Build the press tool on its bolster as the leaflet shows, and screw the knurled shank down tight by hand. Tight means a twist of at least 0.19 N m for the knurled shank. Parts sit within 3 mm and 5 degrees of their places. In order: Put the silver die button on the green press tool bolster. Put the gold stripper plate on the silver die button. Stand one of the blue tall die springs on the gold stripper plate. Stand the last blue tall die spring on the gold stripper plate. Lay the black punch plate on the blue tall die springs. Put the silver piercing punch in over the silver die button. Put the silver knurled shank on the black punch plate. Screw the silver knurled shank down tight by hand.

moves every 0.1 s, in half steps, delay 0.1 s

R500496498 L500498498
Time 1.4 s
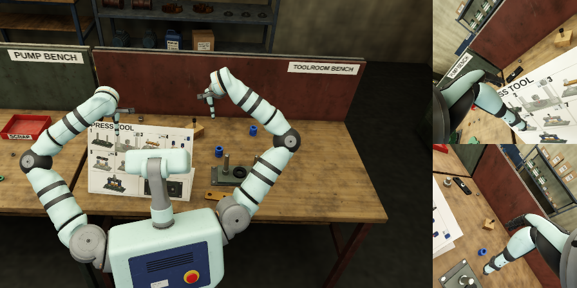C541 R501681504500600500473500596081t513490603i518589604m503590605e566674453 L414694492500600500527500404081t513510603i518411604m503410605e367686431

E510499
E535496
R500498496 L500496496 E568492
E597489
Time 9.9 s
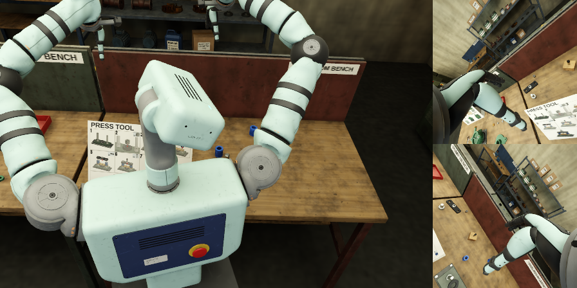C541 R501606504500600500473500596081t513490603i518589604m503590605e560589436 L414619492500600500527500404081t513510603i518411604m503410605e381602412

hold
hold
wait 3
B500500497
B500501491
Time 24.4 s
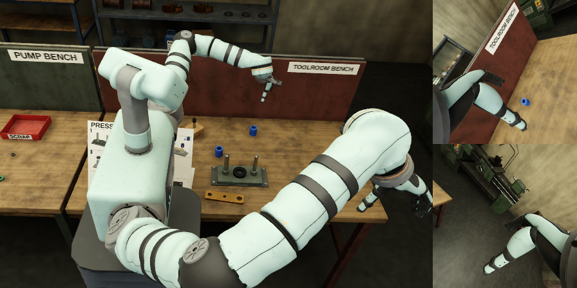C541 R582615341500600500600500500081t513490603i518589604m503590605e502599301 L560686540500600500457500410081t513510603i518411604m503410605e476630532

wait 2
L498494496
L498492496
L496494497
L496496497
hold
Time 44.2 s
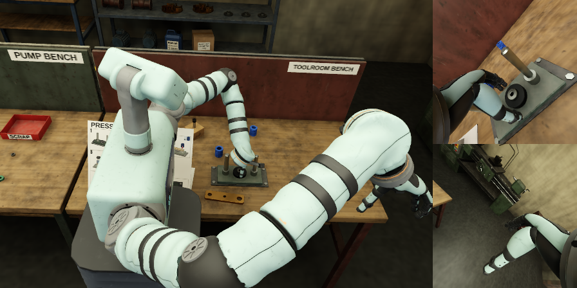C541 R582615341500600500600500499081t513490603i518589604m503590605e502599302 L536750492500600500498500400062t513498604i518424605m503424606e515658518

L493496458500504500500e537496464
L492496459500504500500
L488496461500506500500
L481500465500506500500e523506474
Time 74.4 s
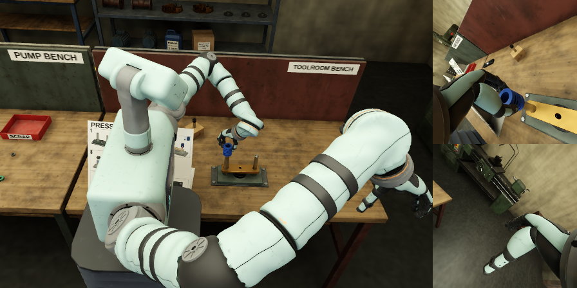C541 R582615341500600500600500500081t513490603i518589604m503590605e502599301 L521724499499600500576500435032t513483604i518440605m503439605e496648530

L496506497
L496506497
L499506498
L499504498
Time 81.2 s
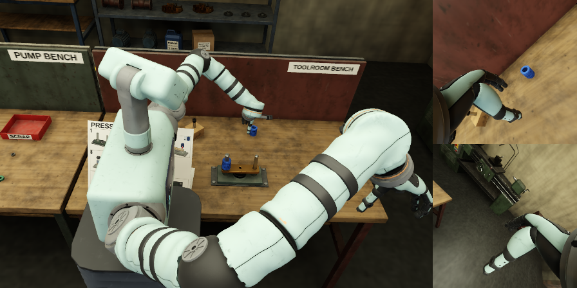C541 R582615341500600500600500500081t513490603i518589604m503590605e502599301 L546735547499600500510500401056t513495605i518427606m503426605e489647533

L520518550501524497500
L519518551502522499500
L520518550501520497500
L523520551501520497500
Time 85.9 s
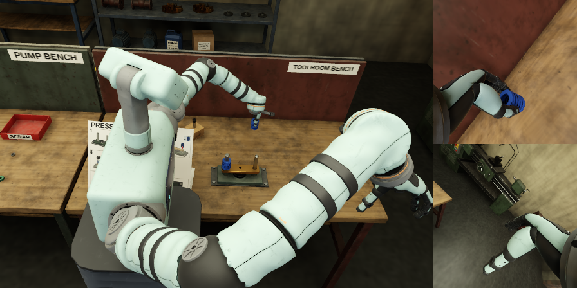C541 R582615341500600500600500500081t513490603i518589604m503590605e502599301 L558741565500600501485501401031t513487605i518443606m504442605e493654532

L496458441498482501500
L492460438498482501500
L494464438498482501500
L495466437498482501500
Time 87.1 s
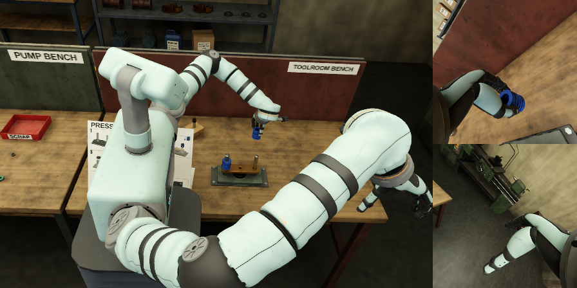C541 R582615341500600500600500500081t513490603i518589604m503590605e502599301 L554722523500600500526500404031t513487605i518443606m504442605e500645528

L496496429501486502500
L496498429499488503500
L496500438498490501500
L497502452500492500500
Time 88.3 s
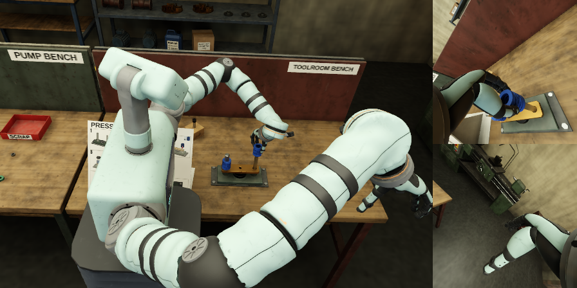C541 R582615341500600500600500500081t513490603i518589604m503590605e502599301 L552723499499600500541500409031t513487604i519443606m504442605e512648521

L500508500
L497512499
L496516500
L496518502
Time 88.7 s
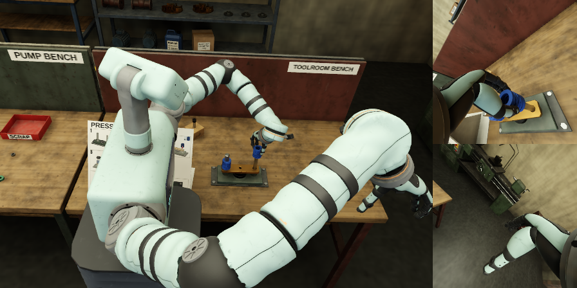C541 R582615341500600500600500500081t513490603i518589604m503590605e502599301 L552726499499600500541500409031t513487604i519443606m504442605e513650521

L497520499
L497520499
L499520498
L499520498
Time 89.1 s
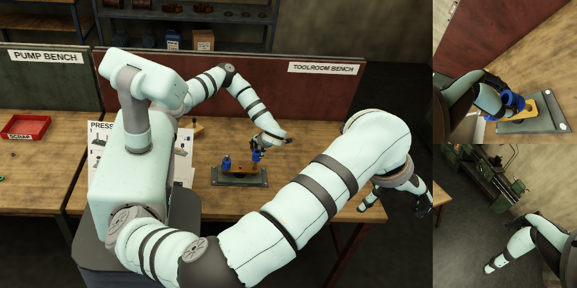C541 R582615341500600500600500500081t513490603i518589604m503590605e502599301 L552731499499600500541500409031t513487604i519443606m504442605e513653520

L497520499
L496520497
L496518497t503482497
L497518499
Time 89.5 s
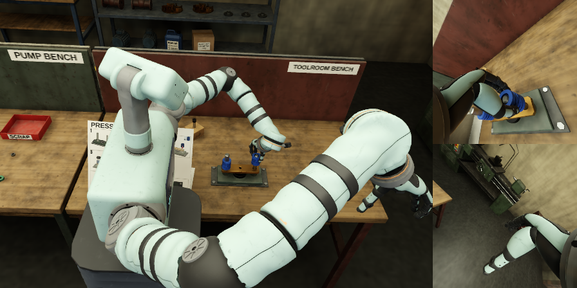C541 R582615341500600500600500500081t513490603i518589604m503590605e502599301 L552737499499600500541500409031t513487604i519443606m504442605e514657519

L498520501
L497520499
L499516498
L500512500
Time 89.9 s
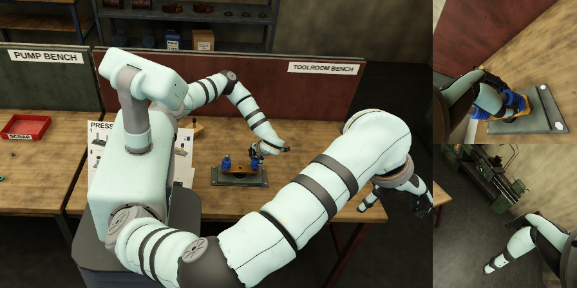C541 R582615341500600500600500500081t513490603i518589604m503590605e502599301 L552742499499600500541500409031t515487605i519443606m504442605e515660518

L497508499t500482497
L497504499
L497500499
hold
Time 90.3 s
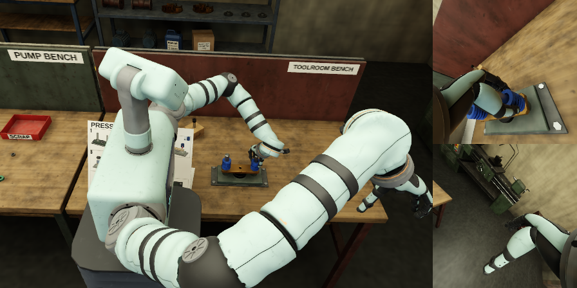C541 R582615341500600500600500500081t513490603i518589604m503590605e502599301 L552744499499600500541500409031t514487605i519443606m504442605e515662518

hold
Lt500486498i499508498m500505499
Lt500495499i500503499m500502499
Lt500501500i500499500m500499500
Lt500501500i500499500m500499500
L499500498t500502500i500498500m500498500
Lt500502500i500498500m500497500
Lt500505500i500493500m500492500
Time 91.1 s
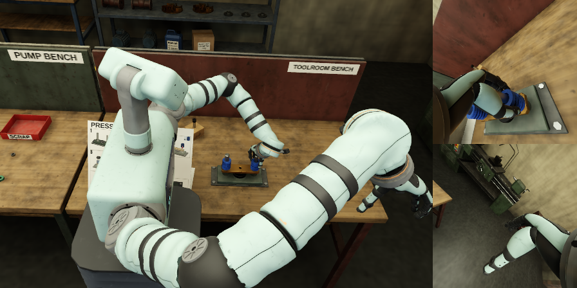C541 R582615341500600500600500500081t513490603i518589604m503590605e502599301 L552745499499600500541500409036t514489605i519441606m504441605e515662518

L498496501t499509500i500486500m500488500
Lt499506500i499488500
L497496499t499501500
hold
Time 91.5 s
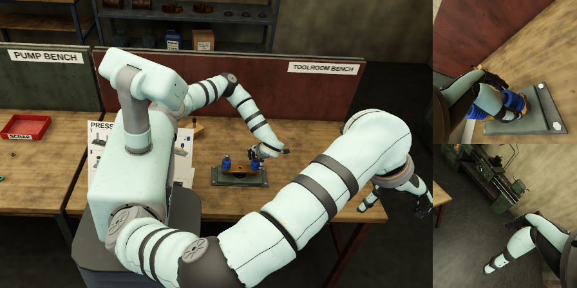C541 R582615341500600500600500500081t513490603i518589604m503590605e502599301 L552745499499600500541500409054t514496605i519429606m504430605e515662518

hold
L499484498t499503500i500496500m500495500
L499468498t499508500i500491500m500490500
L498454501
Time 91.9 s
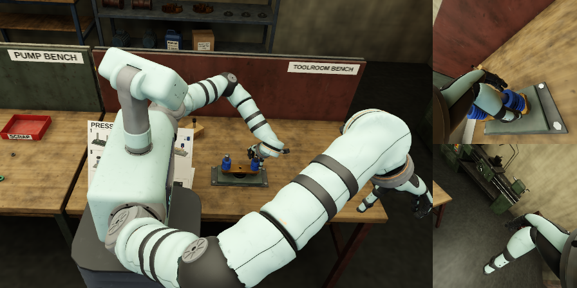C541 R582615341500600500600500500081t513490603i518589604m503590605e502599301 L552744499500600500541500409056t513495605i518426606m504427605e515661518

L496442505m500495500
L483442523500498500500
L470448546500496500500
L460462560500494500500
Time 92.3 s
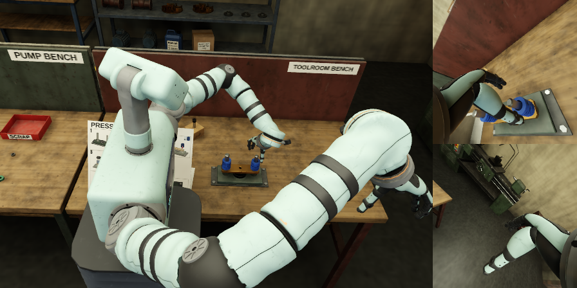C541 R582615341500600500600500500081t513490603i518589604m503590605e502599301 L551732501500600500542500409072t512503605i518418606m504418605e512653521

L453476569500492500500
L448486571501490502500
L442494570501488502500
L439498569500488500500
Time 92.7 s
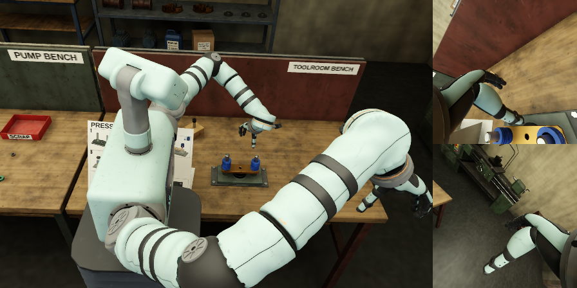C541 R581615341500600500600500500081t513490603i518589604m503590605e502599301 L542727516500600500547500412072t512503605i518418606m504418605e499646529

L438498565500486500500
L433496561503486501500
L431496558502486499500
L427496555500484500500
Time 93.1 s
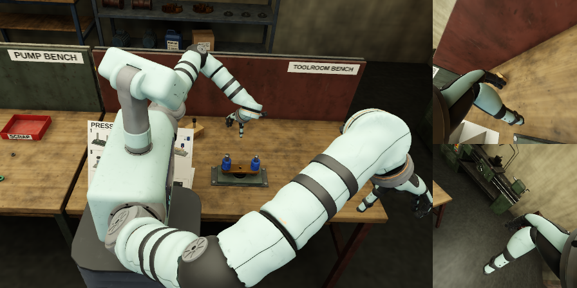C541 R582615341500600500600500500081t513490603i518589604m503590605e502599301 L528727532500600500556500417072t512503605i518418606m504418605e484642534

L426496553501484502500
L427496550501484502500
L425496547500484500500
L423494543500482500500
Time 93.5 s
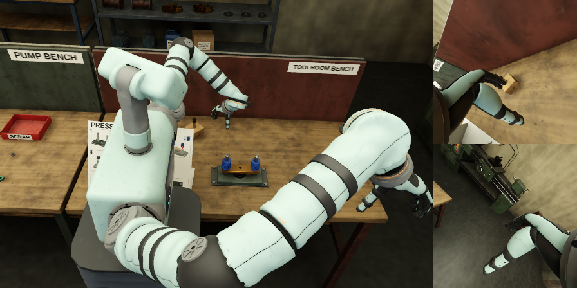C541 R582615341500600500600500500081t513490603i518589604m503590605e502599301 L513727545500600500565500424072t512503605i518418606m504418605e472636535

L421494543500482500500
L419496544500482500500
L419496544500480500500
L416498543501480502500
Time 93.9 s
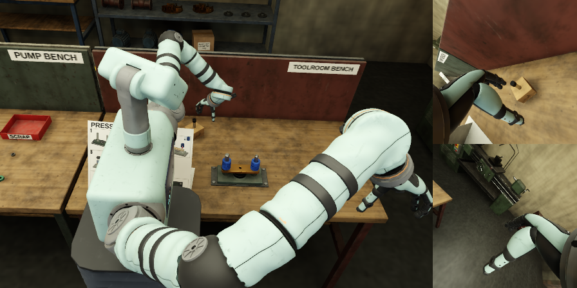C541 R582615341500600500600500500081t513490603i518589604m503590605e502599302 L496727556500600499575500434072t512503605i518418606m504418605e462630533

L414502539503482501500
L416500538502482499500
L418498537500482500500e476492493
L417498531500484500500
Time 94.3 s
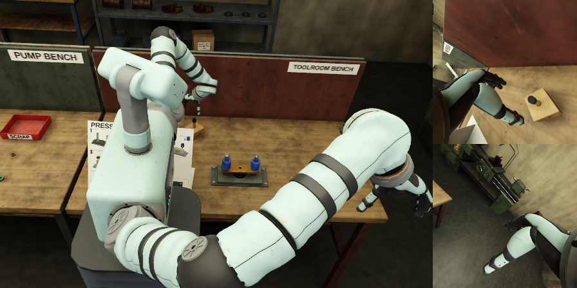C541 R582615341500600500600500500081t513490603i518589604m503590605e502599302 L478728566500600500584500446072t512503605i518418606m504418605e457626531

L414500526500486500500
L411502521501490502500
L409504517501492502500
L406504512
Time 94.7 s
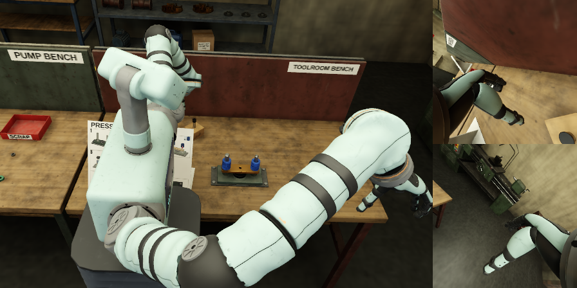C541 R582615341500600500600500500081t513490603i518589604m503590605e502599302 L459729573500600500589500455072t512503605i518418606m504418605e453624530

L406504507
L407504505
L409502504502500499500
L411504503e512506505
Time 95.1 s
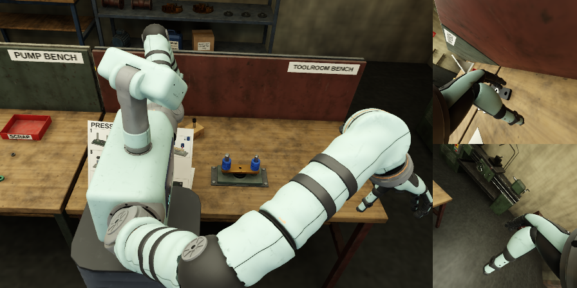C541 R582615341500600500600500500081t513490603i518589604m503590605e502599302 L439731576500600499590500457072t512503605i518418606m504418605e451623529

L411506503e527514513
L411508503e530528518
L414510501e529538521
L431510498
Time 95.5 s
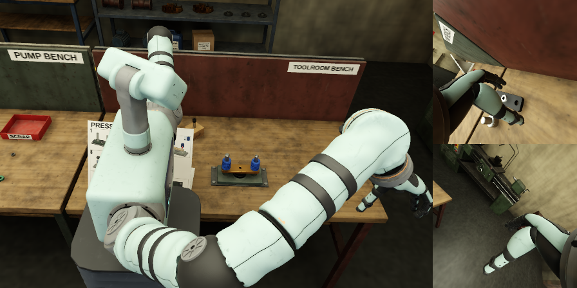C541 R581615341500600500600500500081t513490603i518589604m503590605e502599302 L419733578500600500590500457072t512503605i518418606m504418605e455627531

L449506498
L456506499
L459506499
Re504504498 L464510501500502500500
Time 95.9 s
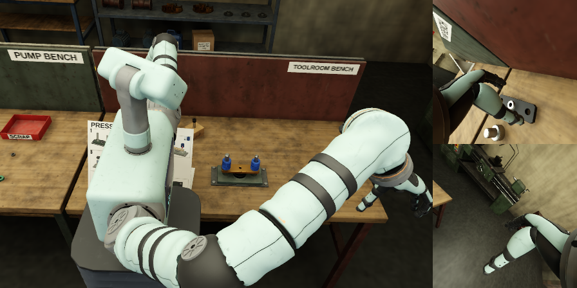C541 R581615341500600500600500500081t513490603i518589604m503590605e502599302 L406736578500600500590500457072t512503605i518418606m504418605e459634534

L463516499500504500500
L462518498500506500500
L464508497500506500500
L468516492499514498500e458510498
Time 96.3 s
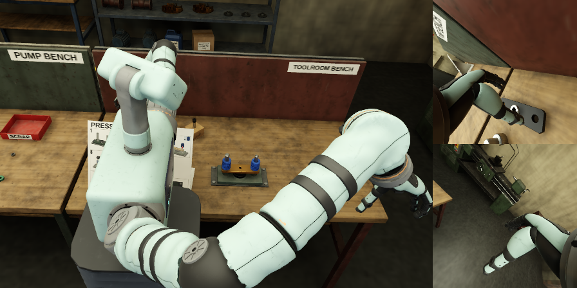C541 R581615341500600500600500500081t513490603i518589604m503590605e503599301 L399740579499600500589501454072t512503605i518418606m504418605e456641536

L475518491500524500500e454506495
L479516491503530501500e453504493
L486516491502532499500e458506493
L491516491501532497500e468510495
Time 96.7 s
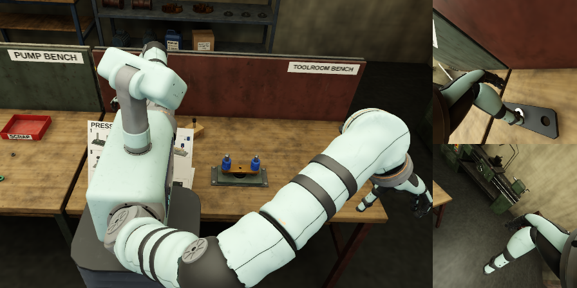C541 R581615341500600500600500500081t513490603i518589604m503590605e503599301 L393744578499600500580501440072t512503605i518418606m504418605e447643536

L494514492500532500500
L497514490500532500500
L496512488502532499500e480514497
L495512487502532499500e482514496
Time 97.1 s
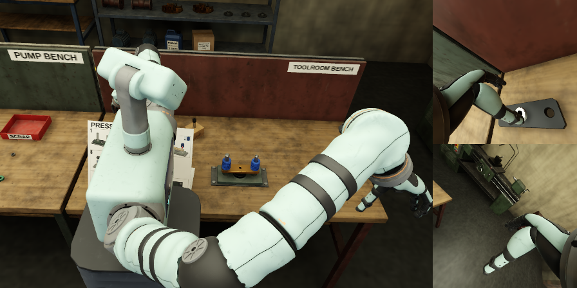C541 R581615341500600500600500500081t513490603i518589604m503590605e503599301 L391748576499600500563500422072t512503605i518418606m504418605e441645535

L497512486500532500500e485516497
L497510486500532500500e487518498
L500510487499532498500e487520498
L498510488499530498500e492520498
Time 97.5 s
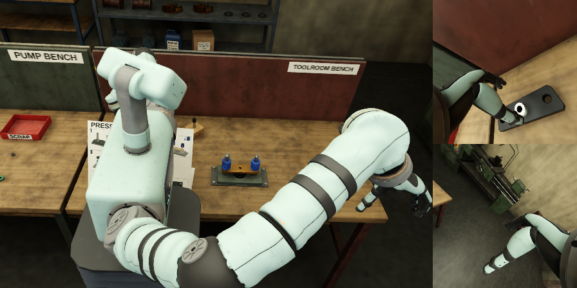C541 R581615341500600500600500500081t513490603i518589604m503590605e503599301 L391751574499600500541500409072t512503605i518418606m504418605e437649534

L499506489500524500500e493520499
L501504493502518499500
L502502495502514499500
L499500494500508500500
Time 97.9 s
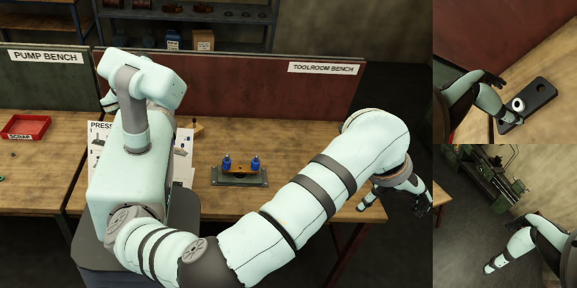C541 R581615341500600500600500500081t513490603i518589604m503590605e503599301 L391754572500600500523500403072t512503605i518418606m504418605e435653534

L498498496
hold
hold
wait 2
L501496497
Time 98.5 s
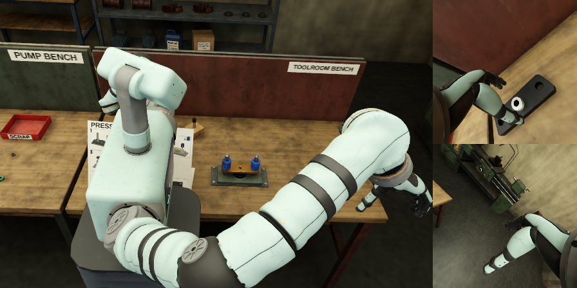C541 R581615341500600500600500500081t513490603i518589604m503590605e503599301 L390754571500600500520500402072t512503605i518418606m504418605e434653534

hold
L502496499
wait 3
L498500496
L498504496
L500508496
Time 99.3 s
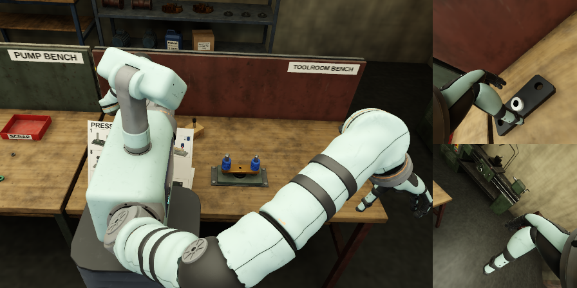C541 R581615341500600500600500500081t513490603i518589604m503590605e503599301 L390755571500600500520500402072t512503605i518418606m504418605e434653534

L499510494
L497516495503500501500
L497520495
L498520496
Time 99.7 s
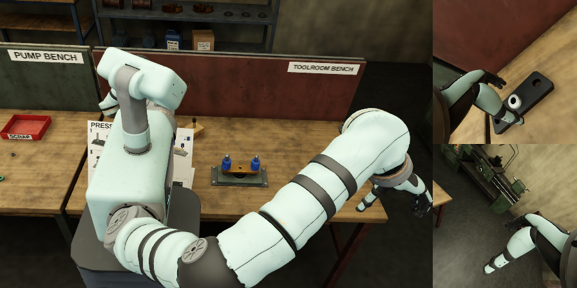C541 R581615341500600500600500500081t513490603i518589604m503590605e503599301 L390758571500600500520500402072t512503605i518418606m504418605e433656533

L499520498
L502516499
L499512498
L499508498
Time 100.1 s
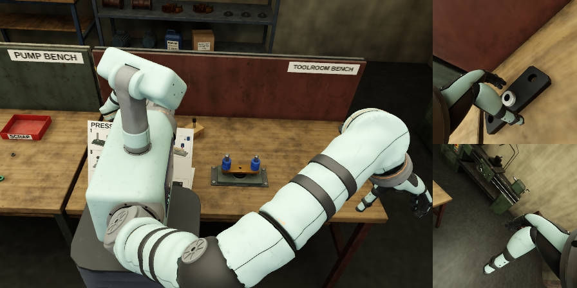C541 R581615341500600500600500500081t513490603i518589604m503590605e503599301 L390763571500600501520501402072t512503605i518418606m504418605e431660532

L501506497
L501502497
hold
hold
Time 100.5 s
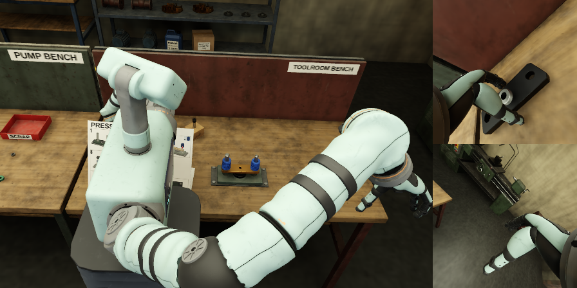C541 R581615341500600500600500500081t513490603i518589604m503590605e503599301 L390765570500600501520501402072t512503605i518418606m504418605e430662532

Lt500498500i500501500m500503500
Lt500496500i500503500m500505500
Lm500505500
Lt500497500i500503500m500505500
Lt500497500i500503500m500505500
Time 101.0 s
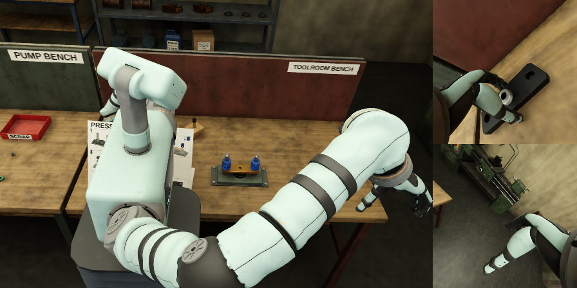C541 R581615341500600500600500500081t513490603i518589604m503590605e503599301 L390765570500600501520501402064t512499605i518421606m504423605e430662532

Lt500497500m500505500
Lt500497500i500503500m500505500
Lt500497500i500503500m500505500
Lt500497500m500505500
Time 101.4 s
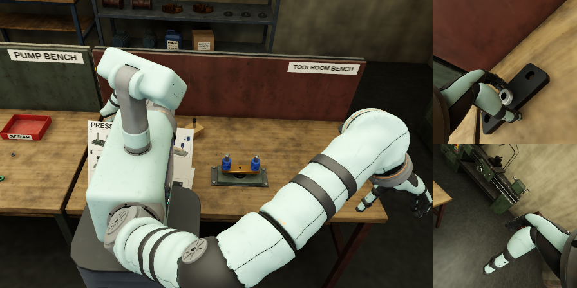C541 R581615341500600500600500500081t513490603i518589604m503590605e503599301 L390765571500600501520501402056t512496605i518425606m504429605e430662532

Lt500497500i500503500m499500500
Lt500497500m500499500
Lt500497500i500503500
Lt500496500i500503500
hold
Lt500502500i500503500
Lt501489499i500507499m500505499
Lt502474495i500515498m500510498
Lt503463489i499522495m500513497
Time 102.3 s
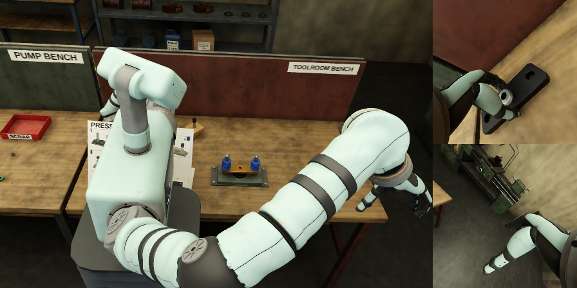C541 R581615341500600500600500500081t513490603i518589604m503590605e503599301 L390765571500600501520501402047t513490605i518431605m504430605e430662532

Lt503464490i499522496
Lt503463489i499525495m500515497
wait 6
L499494498
L499492498500498500500
L499488498
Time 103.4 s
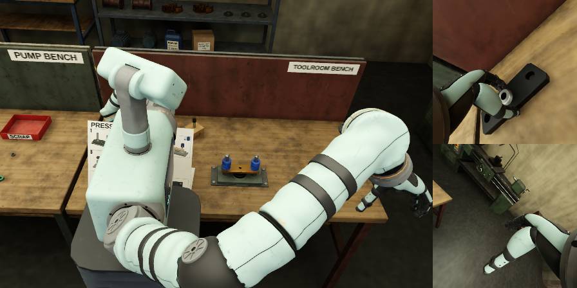C541 R581615341500600500600500500081t513490603i518589604m503590605e503599301 L390765571500600501520501402046t512490605i517432605m503431605e430662532

L499482498
L502476499500498500500
L502472499
L501472497500498500500
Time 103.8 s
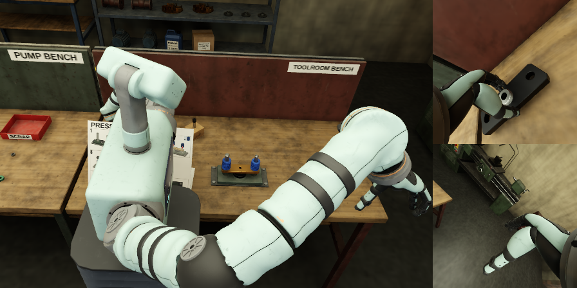C541 R581614342500600500600500500081t513490603i518589604m503590605e503599301 L390763571500600500521500402046t513490605i517432606m503431605e431660532

L501466497
L501468497501498502500
L504476498
L504482498500498500500
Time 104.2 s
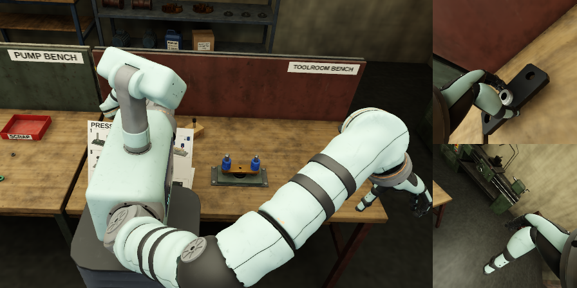C541 R581615341500600500600500500081t513490603i518589604m503590605e503599301 L390759571500600500523501403046t513490605i517432606m503431605e433657533

L501484497
hold
hold
hold
hold
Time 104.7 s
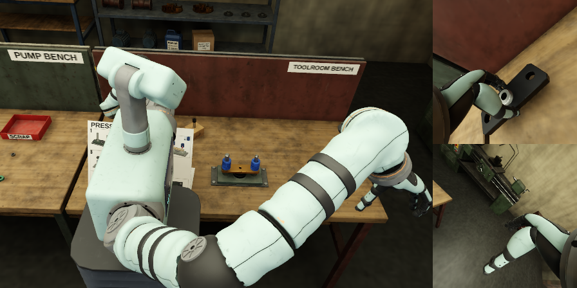C541 R581615341500600500600500500081t513490603i518589604m503590605e503599301 L390758571500600500523500403046t513490605i517432606m503431605e434655533

hold
L503490496t502462488
hold
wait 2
L501488497500496500500
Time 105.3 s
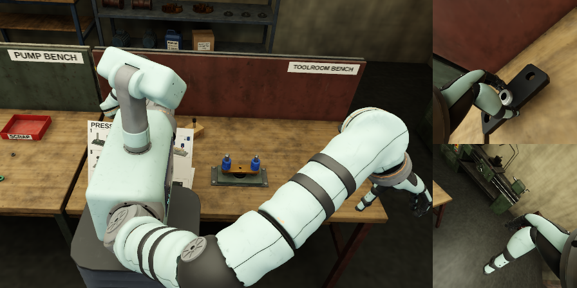C541 R581615342500600500600500500081t513490603i518589604m503590605e503599301 L390758571500600500523500403046t512490605i517432606m503431605e434655533

L502486499500490500500
L503482501502486499500
L501480502500480500500
L501478502500476500500
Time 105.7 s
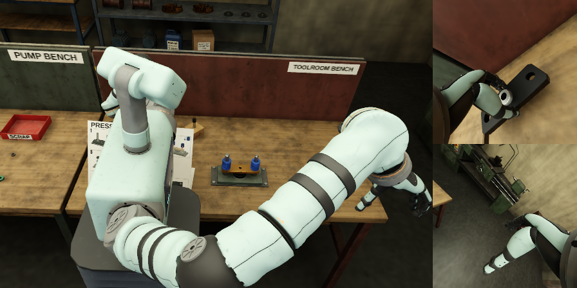C541 R581615342500600500600500500081t513490603i518589604m503590605e503599301 L390757571500600500532500405046t512490605i517432606m503431605e435654534

L502476504501472502500
L504474503501470502500
L504474503500470500500
L505474504500470500500
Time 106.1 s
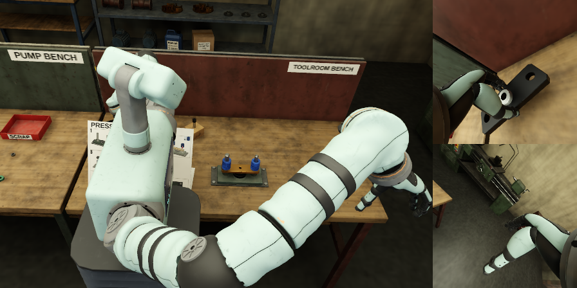C541 R581615342500600500600500500081t513490603i518589604m503590605e503599301 L390754572500600501552501414046t511490605i517432606m503431605e439651535

L505474504500470500500
L504474503500470500500
L505474504500470500500
L505474504500470500500
